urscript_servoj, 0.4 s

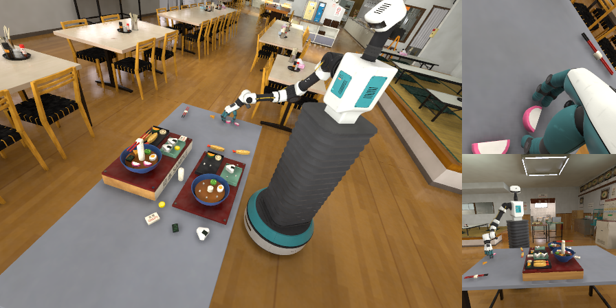R joints 1 35 76 43 -43 -15, 428 -471 776, 0 -1 -100, 100 4 0, 50, tips 15 14 124, 24 79 125, 6 80 125, -10 40 66, -21 39 59. Torso joints 439. Base. Camera 906 810 1602, -31 -71 -64, -95 26 17
servoj([0.0197, 0.6030, 1.3328, 0.7591, -0.7590, -0.2532])
rq_move(123)
set_thumb([0.015, 0.014, 0.124])
set_index([0.024, 0.079, 0.125])
set_middle([0.006, 0.080, 0.125])
set_ring([-0.010, 0.040, 0.066])
set_little([-0.021, 0.039, 0.059])
set_torso([0.439])
set_base([0.000, 0.000, 0.0000])

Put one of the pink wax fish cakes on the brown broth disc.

servoj([0.0207, 0.6006, 1.3303, 0.7567, -0.7569, -0.2542])
rq_move(150)
set_thumb([0.015, 0.020, 0.124])
set_index([0.024, 0.074, 0.125])
set_middle([0.006, 0.075, 0.125])
set_ring([-0.010, 0.040, 0.067])
set_little([-0.021, 0.039, 0.060])
set_base([0.000, 0.000, 0.0003])
